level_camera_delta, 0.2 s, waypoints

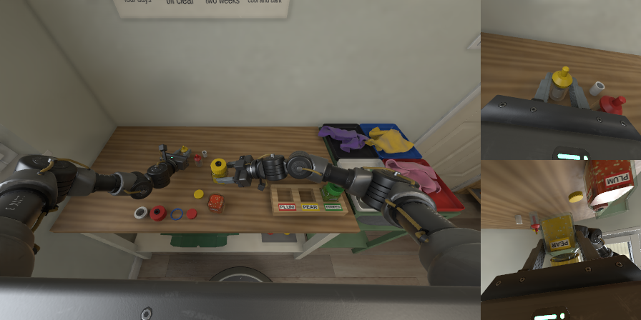R -68 562 378, -88 44 19, -21 1 -98, 58. L -268 639 558, 21 34 91, 97 -1 -23, 33. Base. Camera 679, 0 79 62, 100 0 0

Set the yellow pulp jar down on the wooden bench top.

R500499500500500500487 L501490500500500500490 B500500500
